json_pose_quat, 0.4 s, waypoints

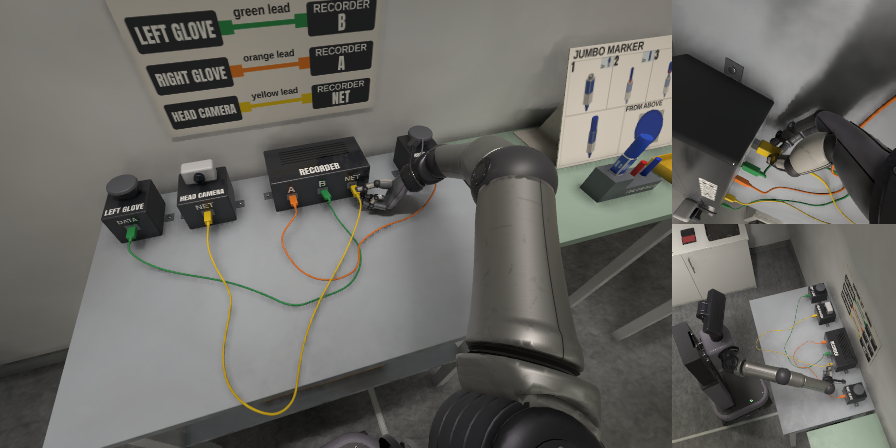R 580 -328 44, 53 84 -8, -14 -1 -99, 8, tips 11 27 105, 20 47 106, 4 49 105, -8 36 47. Base. Head -26 50. Camera 119 -37 569, 58 -29 -76, -44 -90 0
{"arm": {"position": [0.580, -0.328, 0.044], "rotation": [0.661, -0.694, 0.243, -0.150], "gripper": 0.008, "thumb": [0.011, 0.027, 0.105], "index": [0.020, 0.047, 0.106], "middle": [0.004, 0.049, 0.105], "ring": [-0.008, 0.036, 0.047]}, "base": [0.000, 0.000, 0.000], "head": [-0.459, 0.867]}

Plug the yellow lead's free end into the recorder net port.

{"arm": {"position": [0.596, -0.330, 0.046], "rotation": [0.661, -0.694, 0.244, -0.151], "gripper": 0.000, "thumb": [0.015, 0.052, 0.094], "index": [0.017, 0.034, 0.100], "middle": [0.004, 0.038, 0.100], "ring": [-0.008, 0.035, 0.047]}}
